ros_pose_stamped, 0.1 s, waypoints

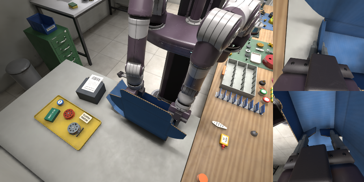R 416 -113 85, 1 0 -100, 100 -3 1, 77. L 445 104 30, 50 -4 -87, -7 -100 0, 14. Base. Camera 773 82 710, -53 -28 -80, -46 89 0
right_pose: {position: {x: 0.4162, y: -0.1128, z: 0.0851}, orientation: {x: 0.717, y: 0.697, z: 0.004, w: 0.006}}
right_gripper: {position: 0.0768}
left_pose: {position: {x: 0.4453, y: 0.1045, z: 0.0302}, orientation: {x: 0.965, y: -0.033, z: 0.259, w: 0.011}}
left_gripper: {position: 0.0144}
base: {forward: 0.0000, left: 0.0000, turn_left: 0.000}

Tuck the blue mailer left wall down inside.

right_pose: {position: {x: 0.4144, y: -0.1142, z: 0.0752}, orientation: {x: 0.715, y: 0.699, z: 0.001, w: -0.001}}
right_gripper: {position: 0.0784}
left_pose: {position: {x: 0.4443, y: 0.1062, z: 0.0122}, orientation: {x: 0.966, y: -0.035, z: 0.257, w: 0.009}}
left_gripper: {position: 0.0111}
base: {forward: 0.0007, left: -0.0005, turn_left: -0.001}
